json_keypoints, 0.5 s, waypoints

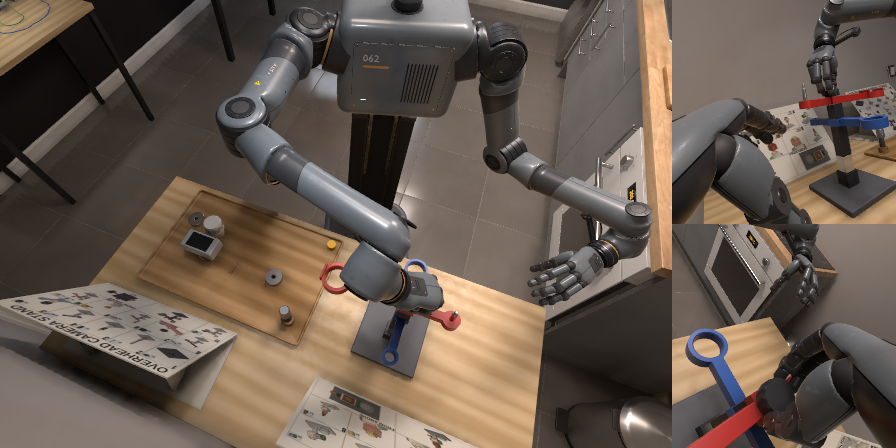R 603 44 288, 3 0 -100, -17 99 0, 30, tips 16 22 123, 26 70 125, 6 68 124, -13 40 59. L 495 353 209, 15 -73 -67, -68 41 -61, 96, tips 17 13 122, 29 -106 123, 6 -107 125, -18 -107 121. Base. Camera 841 -93 976, -51 -3 -86, -8 100 1
{"right": {"points": [599.5, 44.2, 408.1, 606.9, 19.6, 288.2, 598.2, 69.4, 288.1], "thumb": [15.6, 22.0, 123.2], "index": [25.6, 70.3, 124.7], "middle": [5.6, 67.8, 123.7], "ring": [-13.3, 40.4, 59.1]}, "left": {"points": [477.0, 440.4, 288.9, 455.3, 376.7, 173.8, 534.1, 328.7, 244.0], "thumb": [16.9, 12.7, 121.9], "index": [29.1, -106.0, 123.5], "middle": [5.6, -106.9, 124.6], "ring": [-18.0, -107.0, 121.0]}, "base": [0.0, 0.0, 0.000]}

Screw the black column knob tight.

{"right": {"points": [596.9, 44.1, 409.1, 590.5, 29.1, 288.9, 611.0, 58.1, 289.4], "thumb": [20.1, 50.0, 114.7], "index": [24.6, 54.7, 120.6], "middle": [5.6, 57.1, 120.1], "ring": [-13.4, 42.1, 57.0]}, "left": {"points": [476.7, 441.0, 288.5, 455.1, 377.3, 173.5, 533.9, 329.3, 243.7]}, "base": [-0.2, -0.1, 0.000]}
